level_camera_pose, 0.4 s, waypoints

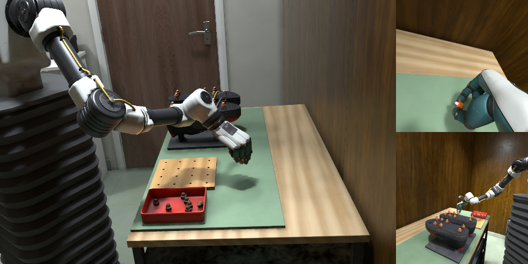R 85 569 1121, 11 98 15, 82 -1 -57, 6, tips 15 32 124, 16 59 126, 7 45 63, -10 43 56, -22 42 51. Base. Camera 1439, -3 38 92, 100 9 0
R521642530511598515582499443006t500500500i500500500m500500500r500500500l500500500 B500500500

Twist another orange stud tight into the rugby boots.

R521646530532582546582500443000t501514496i503485495m500499501r500500501
